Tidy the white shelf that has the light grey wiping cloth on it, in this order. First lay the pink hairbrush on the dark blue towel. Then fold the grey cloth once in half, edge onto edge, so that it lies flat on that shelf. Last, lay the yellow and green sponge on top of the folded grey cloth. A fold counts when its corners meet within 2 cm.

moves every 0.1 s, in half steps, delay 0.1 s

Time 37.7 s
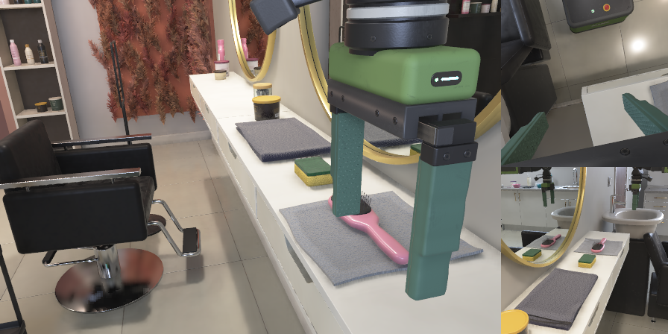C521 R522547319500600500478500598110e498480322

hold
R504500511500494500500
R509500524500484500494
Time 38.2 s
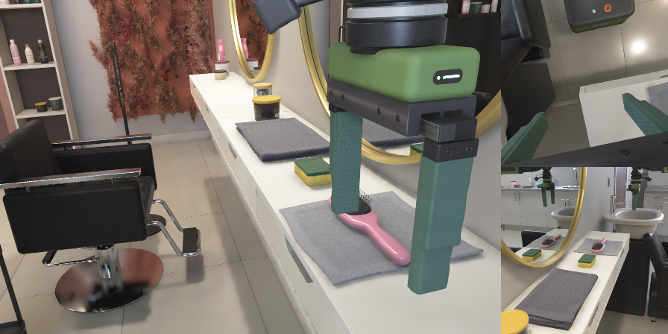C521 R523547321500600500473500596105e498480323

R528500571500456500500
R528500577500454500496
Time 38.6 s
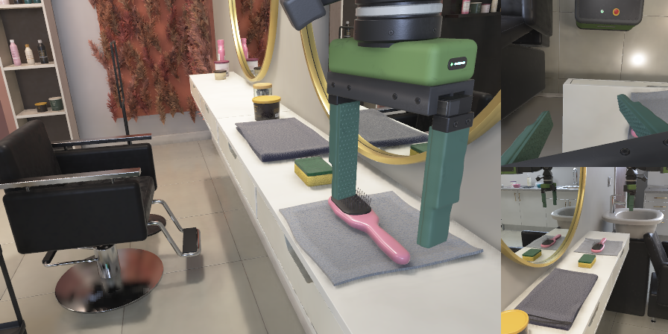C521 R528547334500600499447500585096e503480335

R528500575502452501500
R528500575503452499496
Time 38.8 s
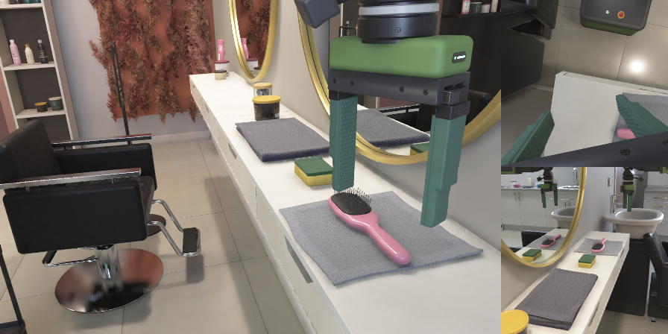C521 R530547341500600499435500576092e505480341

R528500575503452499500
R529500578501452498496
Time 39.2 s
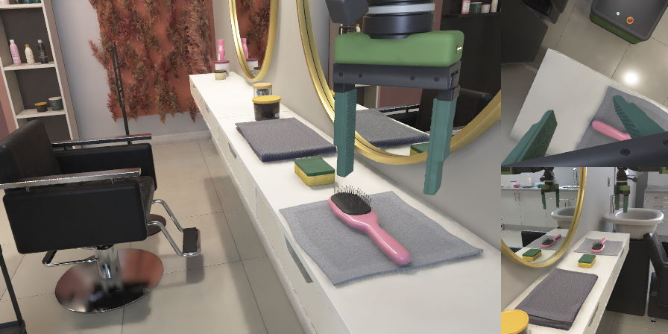C521 R534547352500600500418500558084e509480349

R528500575500452500500
R528500575502452501496
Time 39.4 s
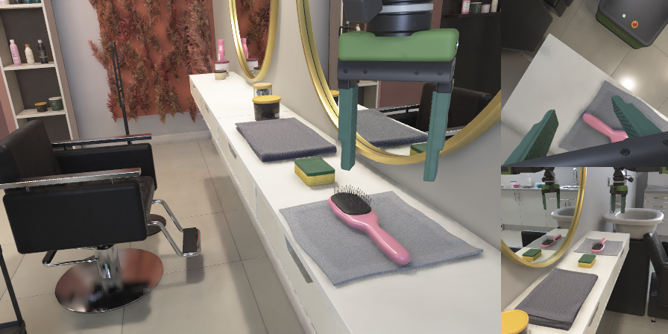C521 R537547361500600499409500542080e513480357

R528500575502454501500
R528500575502452501496
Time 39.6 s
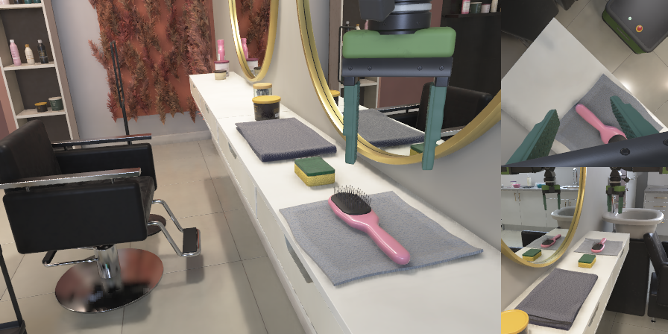C521 R540547367499600500404500529076e515480363

R528500577501452498500
R528500575501452498496
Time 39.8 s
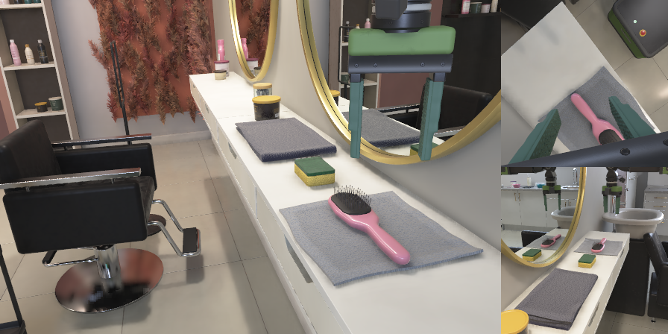C521 R541547372499600500402499518072e517480365

R528500577501452498500
R530500576500454500500
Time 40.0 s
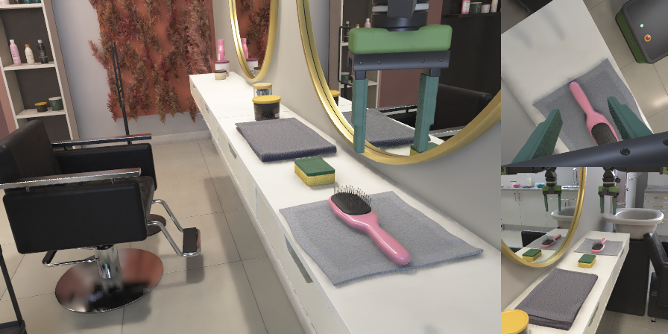C521 R544547380500600500400500501068e520480374

R525500569500458500500
R521500554500466500500
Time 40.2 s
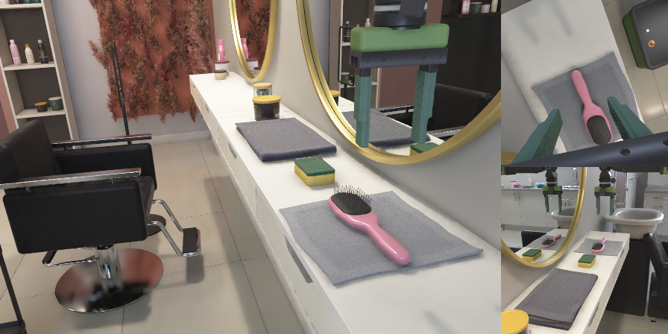C521 R546547387500600499401500487068e523480380

R512500535502478501500
R508500517503490499497
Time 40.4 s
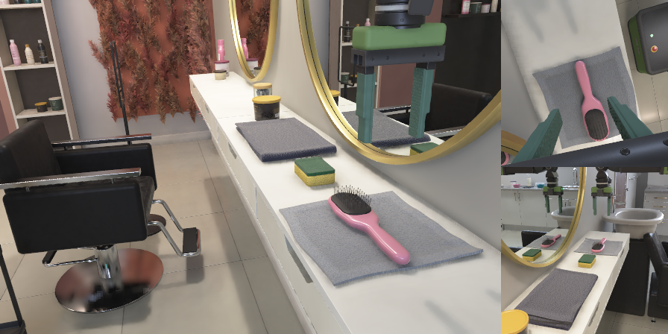C521 R548547390500600499402500479068e524480383

R502500505503496499497
R499500502501500498497
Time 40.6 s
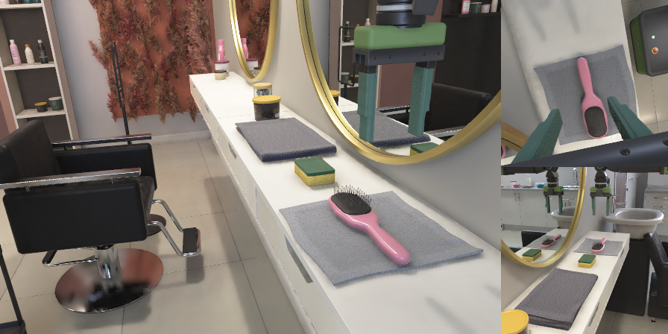C521 R548547391500600500402500478065e524480383

R500500500500500500500
hold
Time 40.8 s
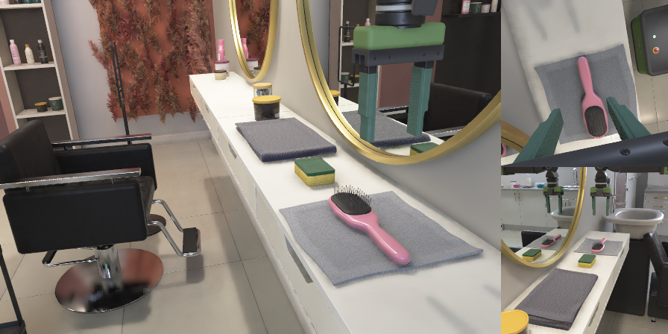C521 R548547391500600500403500478065e524480383

hold
hold
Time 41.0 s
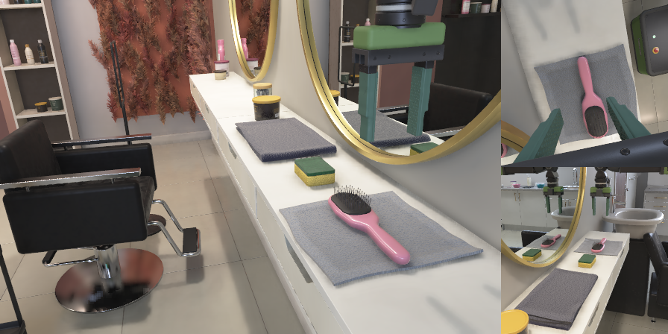C521 R548547391500600500403500478065e524480383

hold
R500504500
R500514500e500514500
R500530500e500532500
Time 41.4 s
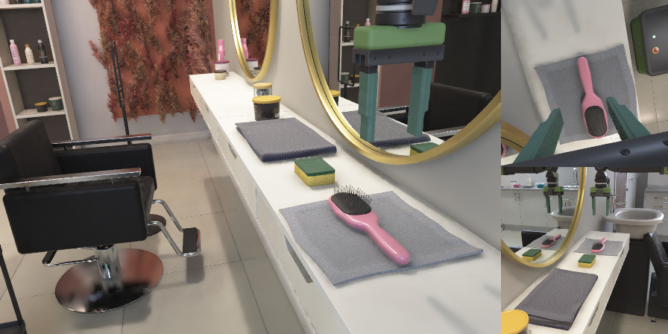C521 R548548391500600500403500478065e524481383

R500548500e500544500
R500564500e500554500
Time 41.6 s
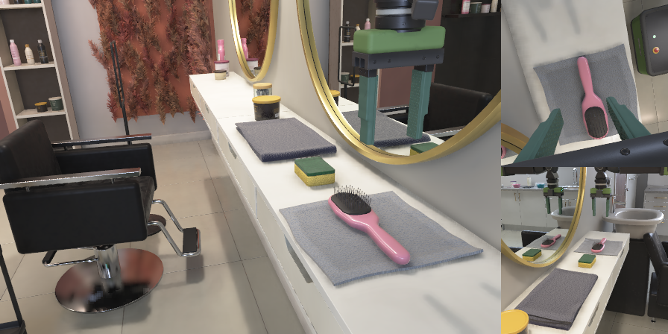C521 R548550391500600500403500478065e524484383

R500570500e500558500
R500570500e500558500
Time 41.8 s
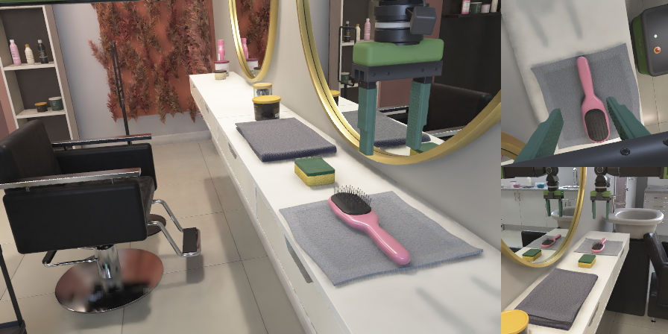C521 R548555391500600500403500478065e524489383

R500570500e500556500
R500570500e500556500
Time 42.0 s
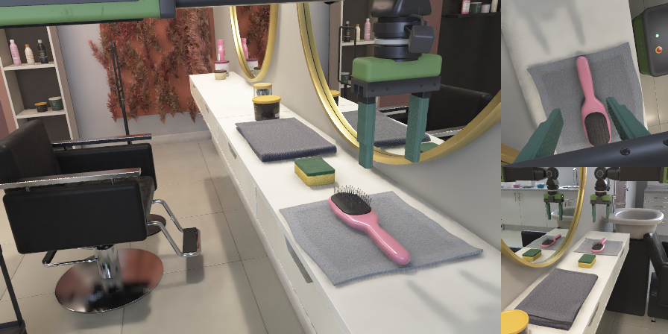C521 R548560391500600500403500478065e524494383

R500568500e500556500
R500570500e500556500
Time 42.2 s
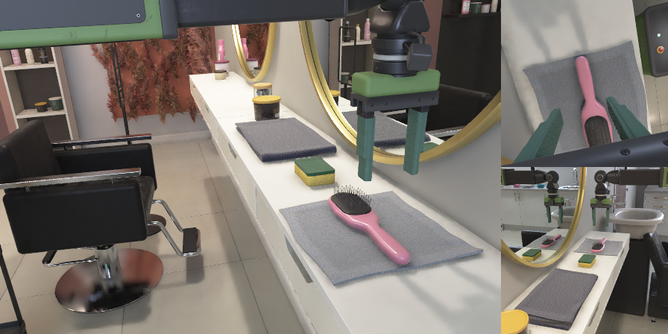C521 R548564391500600500403500478065e524497383

R500568500e500556500
R500564500e500556500
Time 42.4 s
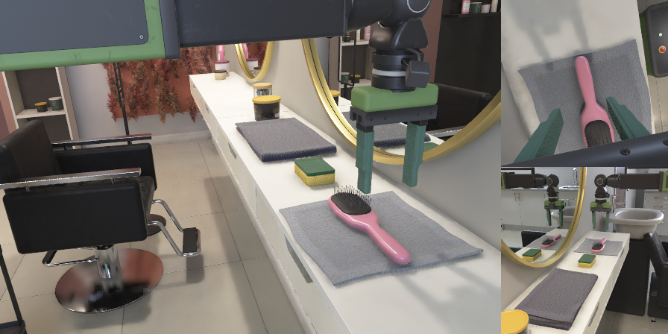C521 R548570391500600500403500478065e524504383

R500552500e500552500
R500534500e500536500
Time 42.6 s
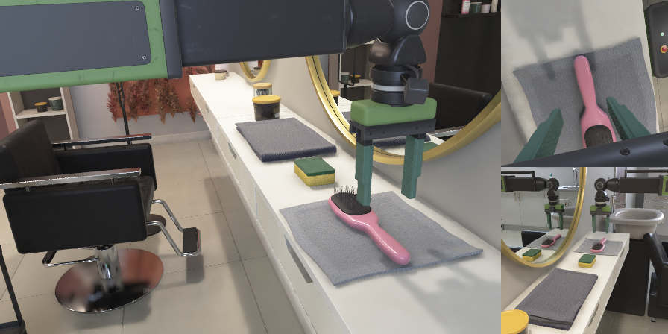C521 R548575391500600500403500478065e524509383

R500516500
hold
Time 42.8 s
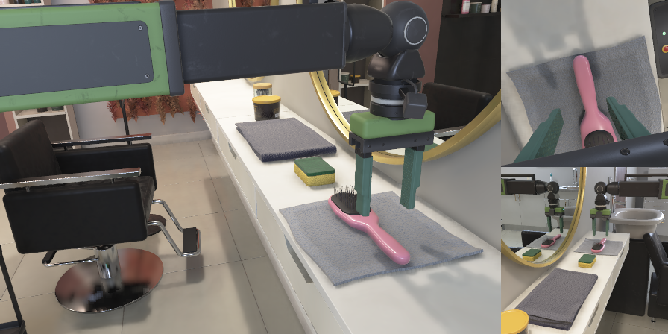C521 R548578391500600500403500478065e524511383

hold
R500502500
R500514500e502514501
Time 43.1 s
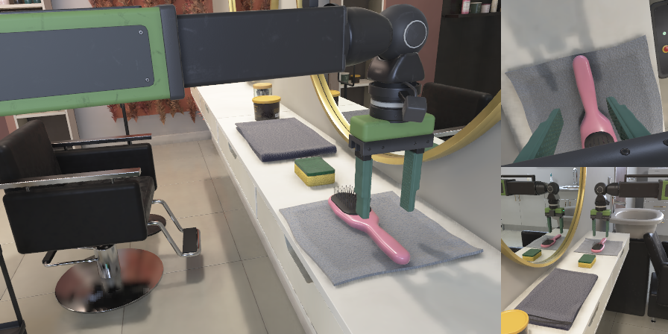C521 R548578391500600500403500478065e524511383

R500532500e502532501
R502548501e502546501
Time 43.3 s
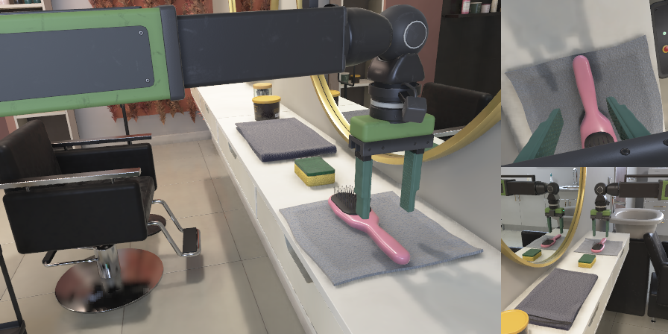C521 R548579391500600500403500478065e524512383

R502554501e502554501
R500548500e500548500
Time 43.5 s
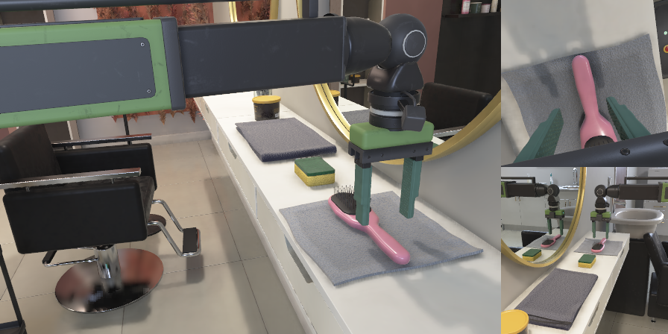C521 R548583391500600500403500478065e524518383

R500530500e500530500
hold
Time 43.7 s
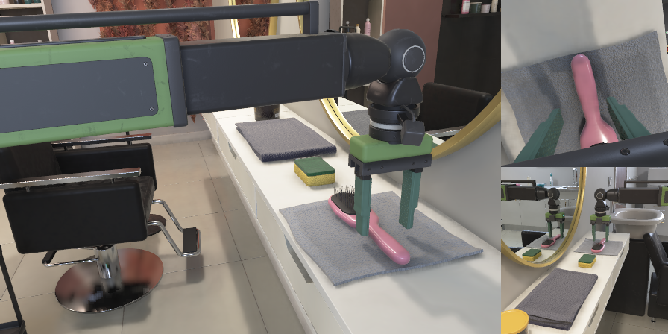C521 R548588391500600500403500478065e524521383

hold
hold
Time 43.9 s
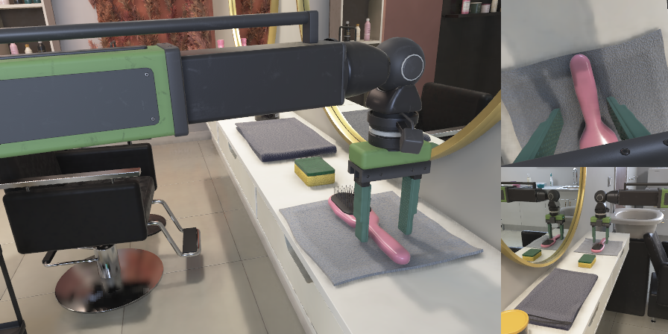C521 R548588391500600500403500478065e524521383

R490500498500500500479
R484500497500500500460
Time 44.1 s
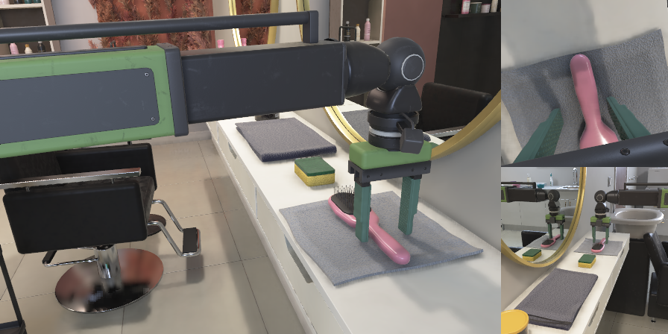C521 R548588391500600500403500478057e524521383

R484500497500500500460
R490500498500500500460
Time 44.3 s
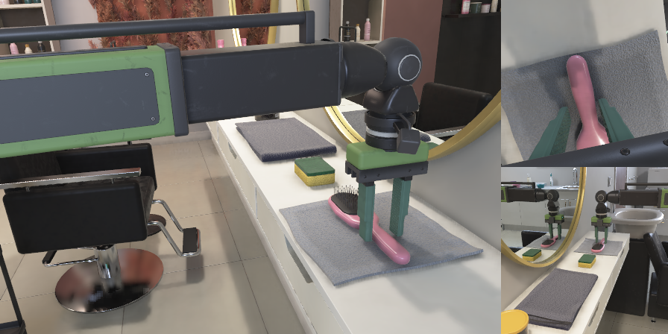C521 R546588391500600500403500478028e522521383

R496500498500500500472
hold
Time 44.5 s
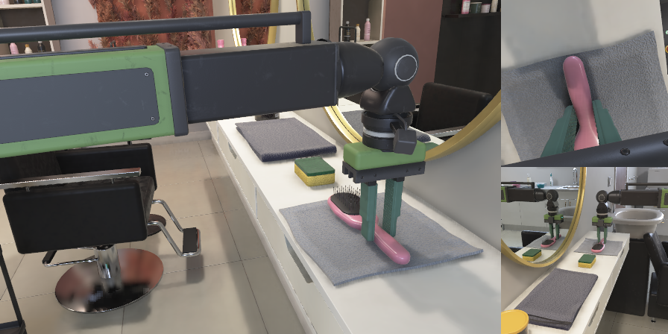C521 R546588390500600500403500478026e522521383

R500500500
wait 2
R500496500
R500482500e502482501
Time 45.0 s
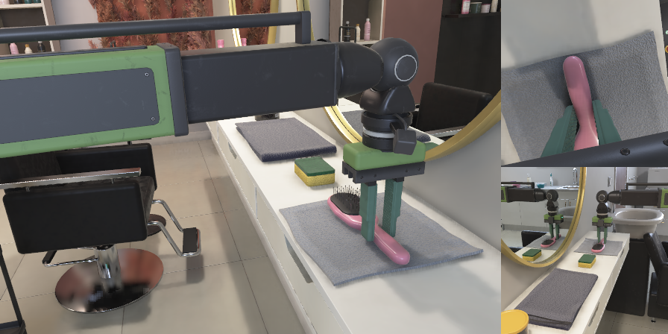C521 R546588390500600500403500478025e522521383

R500464500e502464501
R500446500e502450501
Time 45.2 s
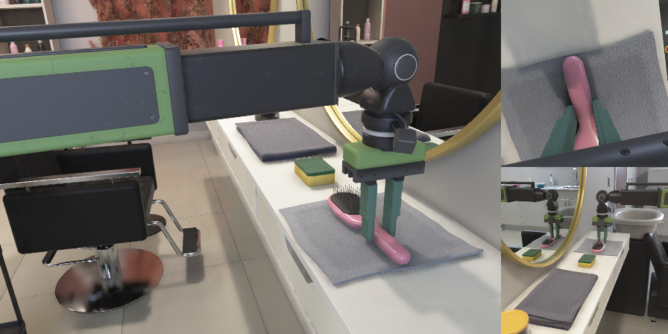C521 R546587390500600500403500478025e522519383

R500440500e500444500
R500444500e500444500
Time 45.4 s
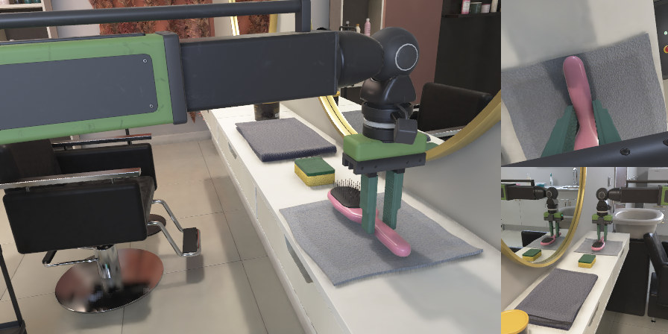C521 R546584390500600500403500478025e522517383

R500458500e500458500
hold
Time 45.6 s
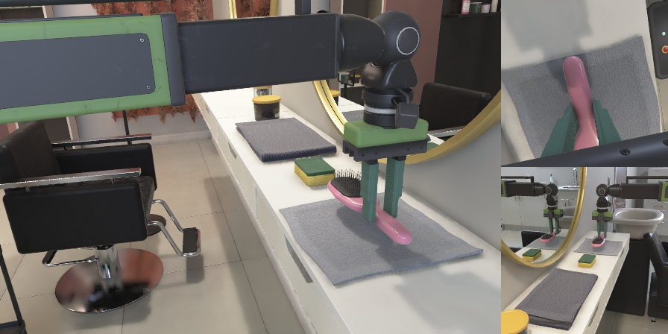C521 R546578390500600500403500478025e522510383

R500492500
hold
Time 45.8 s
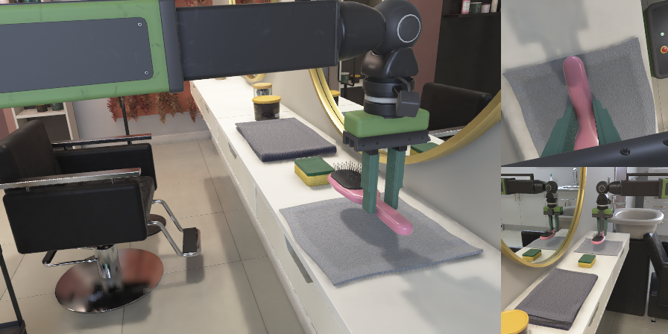C521 R546576390500600500403500478025e522509383

hold
R493500528
R488500558
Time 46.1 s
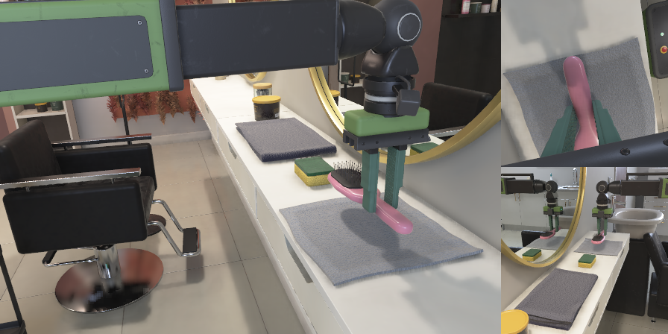C521 R546576390500600500403500478025e522509383

R480500594
R474500616
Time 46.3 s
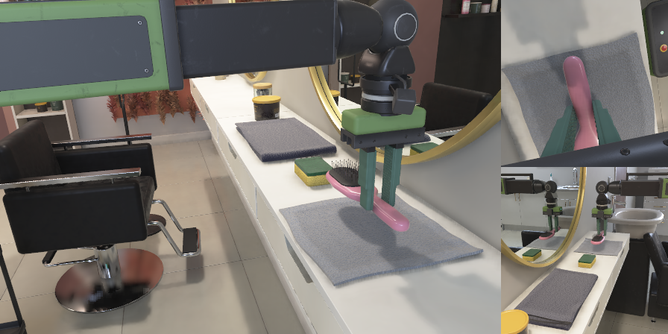C521 R544576396500600500403500478025e520509390

R470500629
R469500636
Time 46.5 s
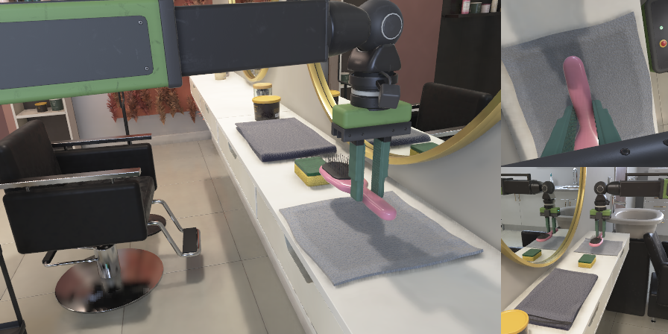C521 R542576406500600500403500478025e518509399

R468500638
R469500636
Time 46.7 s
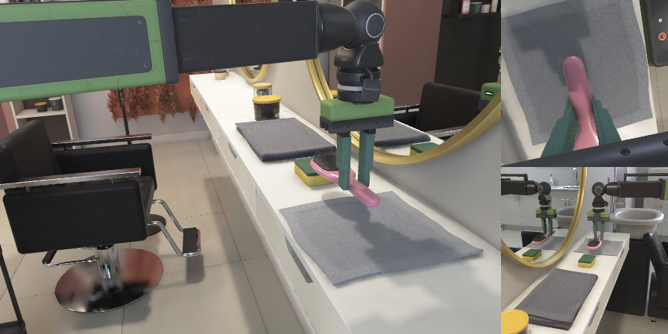C521 R539576417500600499403500478025e516509409

R469500636502498501500
R469500636
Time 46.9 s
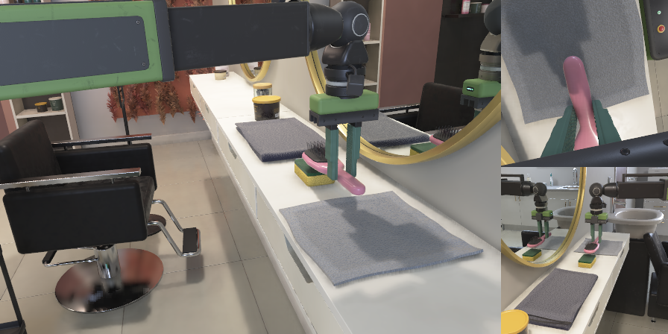C521 R536576429500600499403500478025e514509419

R469500636
R469500636
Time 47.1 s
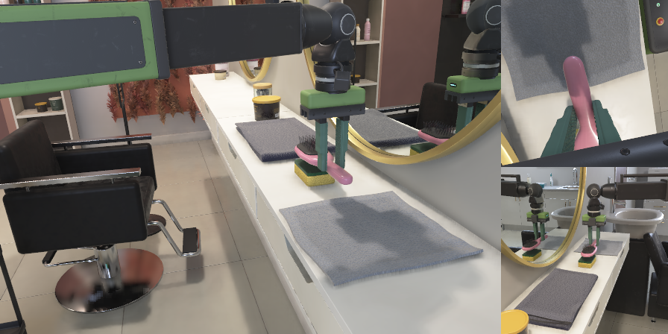C521 R534576438500600499403500477025e513509424

R469500636
R468500638
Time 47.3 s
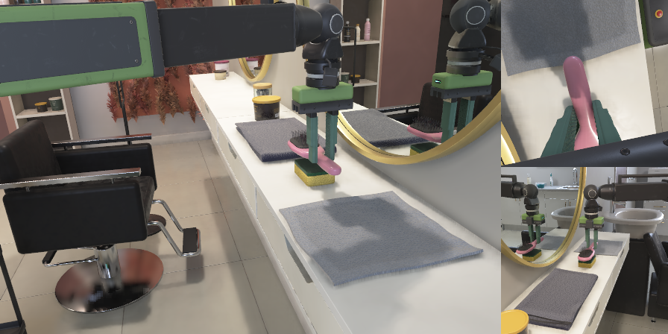C521 R531576452500600499403500477025e510509440

R468500638
R469500636
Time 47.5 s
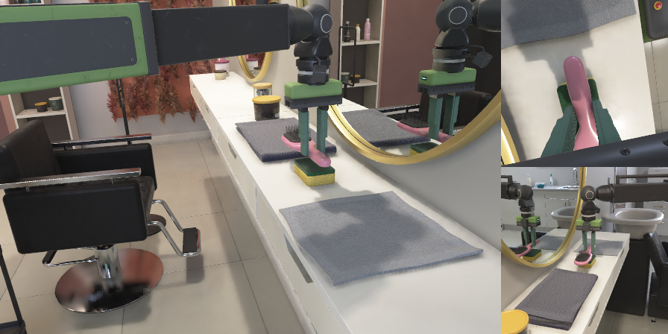C521 R528576464500600499403500477025e508509450

R467500635
R467500635
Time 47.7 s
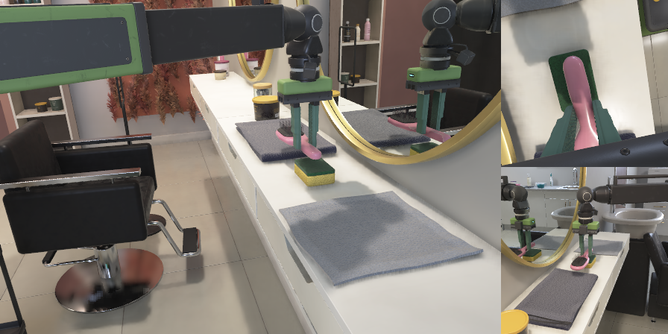C521 R525576475500600499403500477025e506509461

R469500636
R469500636
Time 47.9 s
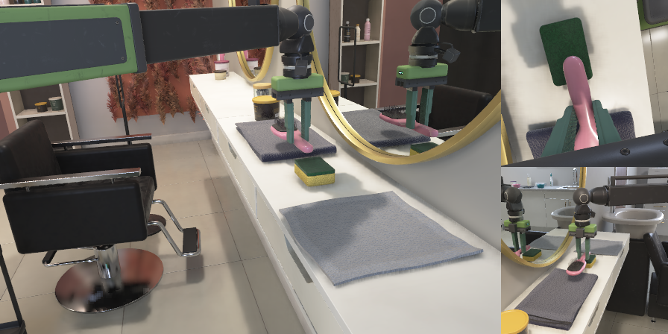C521 R522576487500600499403500477025e504509472

R469500636
R469500631502498501500
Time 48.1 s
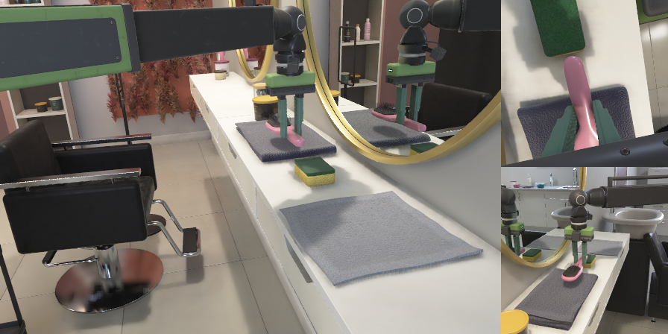C521 R520576495500600499403500477025e504509477

R474500611
R480500584
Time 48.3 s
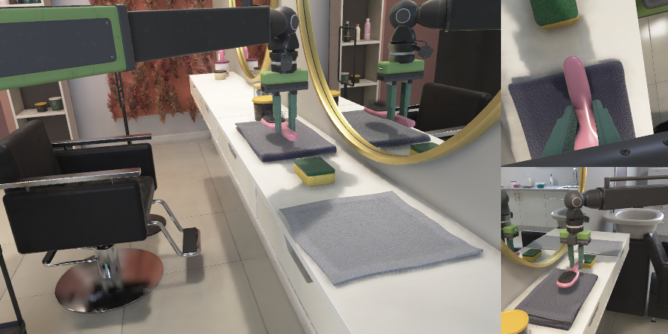C521 R516576509500600499403500477025e501509492

R488500548
hold
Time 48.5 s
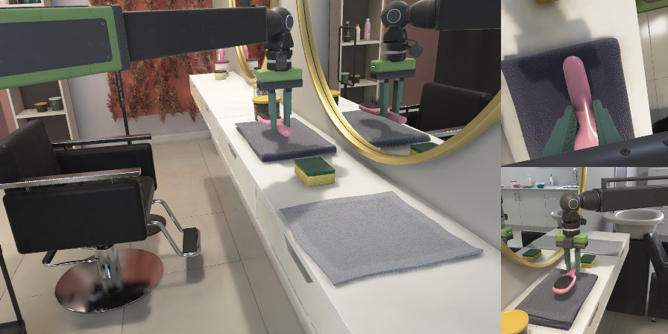C521 R515576516500600500403500476025e500509497

R497500505
hold
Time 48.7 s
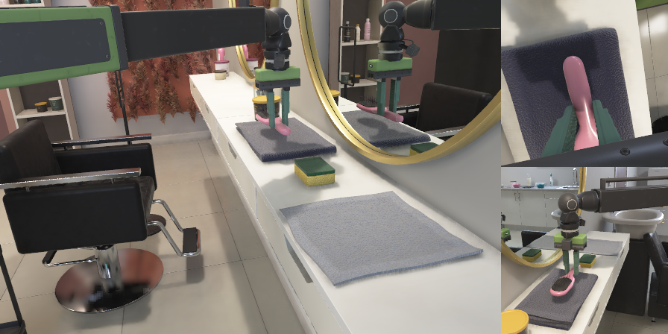C521 R514576518500600500403500476025e500509498

R500500500
hold
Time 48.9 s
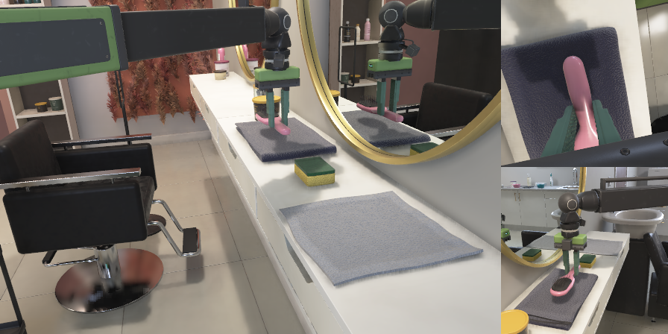C521 R514576518500600500403500476025e500509498

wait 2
R500510500e497512501
R500526500e497528501
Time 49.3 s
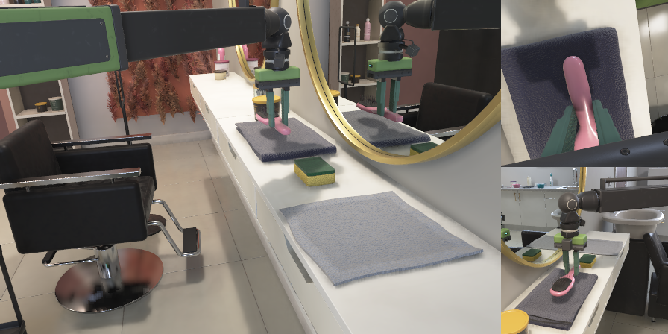C521 R514576518500600500403500476025e500509498

R500544500e497542501
R500550500e498550499
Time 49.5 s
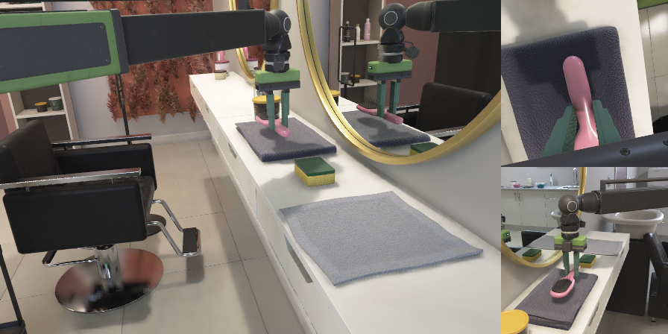C521 R514579518500600500403500476025e500512498

R500542500e498544499
R500524500e498526499
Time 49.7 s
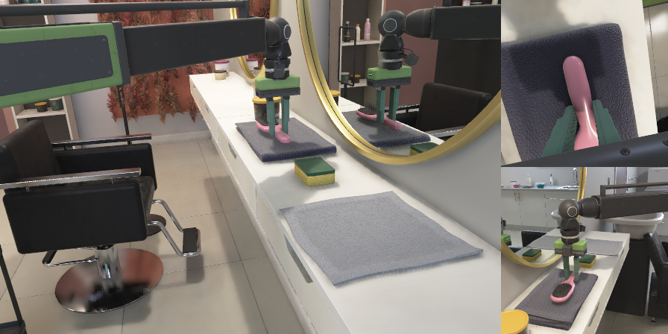C521 R514584518500600500403500476025e500516498

hold
hold
